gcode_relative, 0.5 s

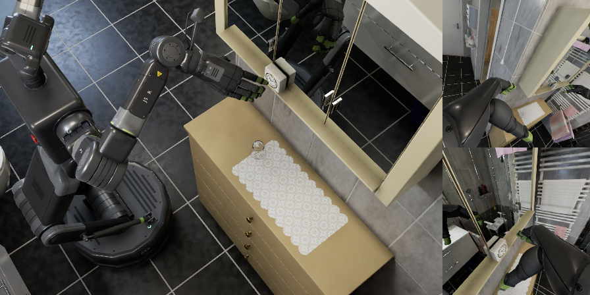R 415 -450 670, 66 7 -74, 20 -98 8, 96, tips 15 -12 123, 21 106 124, 4 106 125, -13 107 122, -28 104 102. L 390 95 773, -19 -82 -54, -98 21 1, 96, tips 15 12 123, 21 -106 124, 4 -106 125, -13 -107 122, -28 -104 102. Camera -55 -1005 1666, 26 38 -89, 80 -60 -2

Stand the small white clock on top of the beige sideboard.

T1 G91 G1 X27.8 Y-20.2 Z-13.3 A4.8 B-4.0 C-9.6 S96.0
T2 G91 G1 X1.3 Y-0.4 Z-0.3
